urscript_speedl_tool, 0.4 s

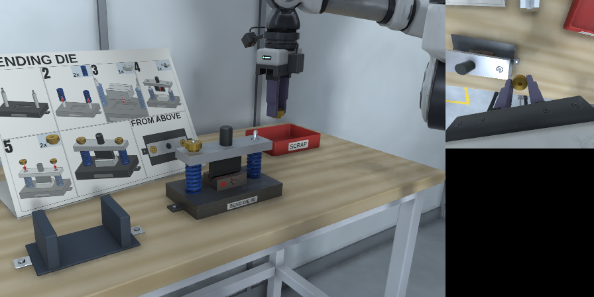R 114 176 817, 0 100 0, 55 0 84, 29. Base. Camera 1061, 1 31 95, 100 -2 0

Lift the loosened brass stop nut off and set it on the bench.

speedl(in_tool([-0.046, 0.117, 0.031, -0.01, -0.01, 0.72]), a=5)
rq_move(217)
set_base([0.000, 0.000, 0.000])
